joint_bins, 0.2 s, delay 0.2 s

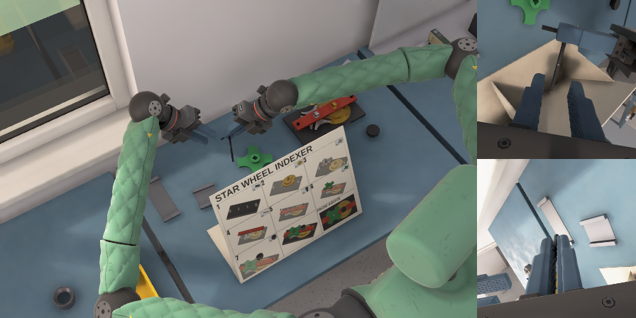R joints 84 38 -91 112 -106 43 103, 763 61 193, 29 64 -71, -30 -64 -70, 4. L joints 55 37 -41 99 -74 98 32, 752 133 249, -31 -64 -70, -29 -64 71, 26. Torso joints 726. Base. Camera -133 554 1647, 47 -27 -84, -52 -85 -1

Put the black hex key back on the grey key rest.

128 128 128 128 128 128 128 0 125 127 127 131 126 125 126 59 128 128 128 128
